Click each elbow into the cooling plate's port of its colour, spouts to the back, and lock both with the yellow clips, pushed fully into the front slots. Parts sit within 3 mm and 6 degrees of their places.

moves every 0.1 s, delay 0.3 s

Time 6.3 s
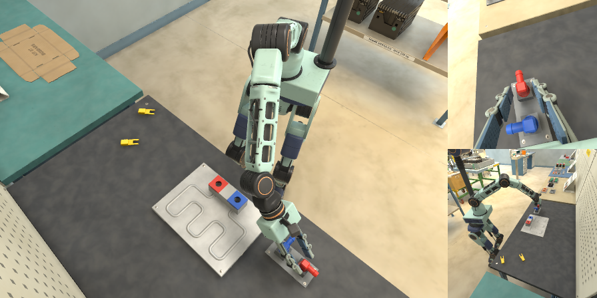C555 R554725311548575456432500426042e529623416

hold
R500500500500500500469
hold
hold
hold
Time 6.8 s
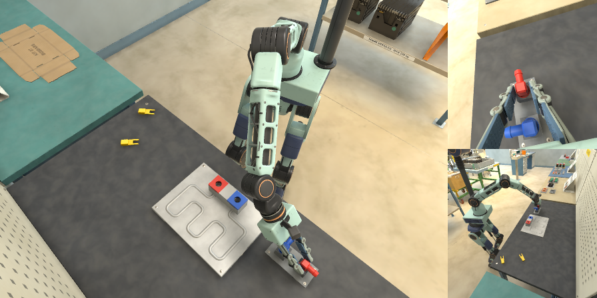C555 R555727310548575455432500426031e529625415

hold
hold
R500494500
R500487500
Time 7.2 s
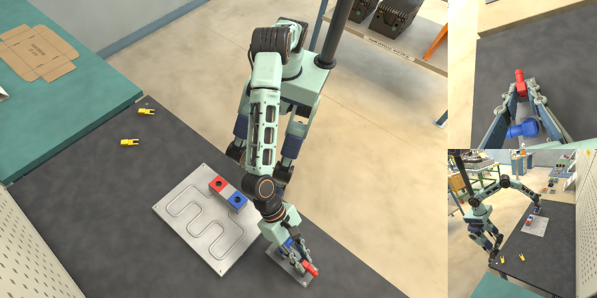C555 R555727310548575455432500426021e529625415

R500478500
R500473500
R500473500
R501478500
